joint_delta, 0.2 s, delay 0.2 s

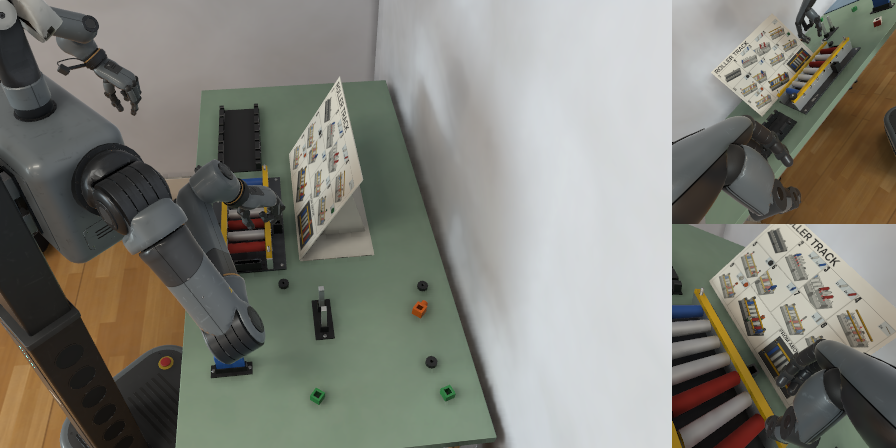R joints 0 45 -52 138 -10 -91 77, 392 -140 902, 0 1 -100, 97 -25 0, 36, tips 17 20 123, 26 73 125, 6 73 125, -13 40 67. L joints 47 113 -74 114 146 -41 -79, 408 417 953, 1 -1 -100, -50 86 -1, 14, tips 17 -25 124, 25 -67 125, 6 -44 75, -13 -41 66. Torso joints 714. Base. Camera -231 -932 1932, 52 46 -72, 67 -74 1

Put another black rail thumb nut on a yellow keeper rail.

R349547587491450495660501t500501500i500500500m500500500r500500500 L500499500499499501500501t500500500i500500500m500500500r500500500
